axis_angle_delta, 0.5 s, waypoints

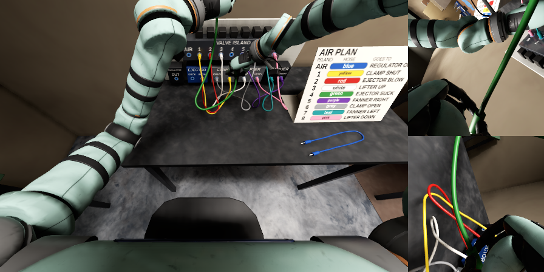R 616 -125 184, 45 -5 -89, 2 100 -5, 2, tips 16 28 90, 16 48 91, 6 38 53. L 577 -31 426, 100 -4 8, 5 99 -11, 3, tips 16 -27 90, 16 -48 91, 5 -38 52. Base. Head 0 52. Camera 124 0 521, 52 0 -85, 0 -100 0

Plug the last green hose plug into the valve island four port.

right position: -0.3 0.0 0.1; rotation: -0.02 -1.00 0.08 0.1; gripper: 0.0; thumb: 0.1 1.6 -0.9; index: 0.3 -1.5 -1.0; middle: 0.0 0.0 0.0
left position: -0.3 0.0 0.1; rotation: 0.19 -0.97 0.17 0.1; gripper: 0.0; thumb: 0.1 -0.7 -0.2; index: 0.1 0.6 -0.3; middle: 0.0 0.0 0.0
base: 3.9 0.1 0.0
